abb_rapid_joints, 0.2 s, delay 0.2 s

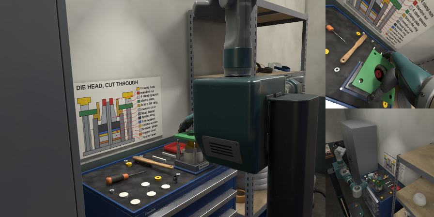R joints 101 90 -109 126 57 -53 47, 462 -327 155, 4 0 -100, 100 0 4, 96, tips 16 -25 117, 22 118 117, 5 117 119, -12 117 117, -28 111 98. Torso joints 848. Base. Camera -296 634 496, 69 -70 -16, -72 -70 -4
MoveAbsJ [101.0,90.5,-109.1,125.9,57.0,-53.3,46.7], vmax, fine, tool0;
g_MoveTo 96.0;
Set_thumb [16.5,-24.6,116.6];
Set_index [21.9,117.7,116.6];
Set_middle [4.7,117.1,119.4];
Set_ring [-12.0,116.6,116.7];
Set_little [-28.1,110.8,97.8];
Set_torso [847.8];
Set_base [0.0,0.0,0.0];

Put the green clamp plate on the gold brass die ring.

MoveAbsJ [99.8,90.0,-109.8,125.8,54.8,-51.9,47.1], vmax, fine, tool0;
Set_thumb [11.6,-13.4,120.5];
Set_index [22.3,101.9,122.5];
Set_middle [5.3,108.2,121.7];
Set_ring [-11.4,103.1,121.3];
Set_little [-28.1,111.0,97.6];
Set_base [-0.1,-0.1,0.0];
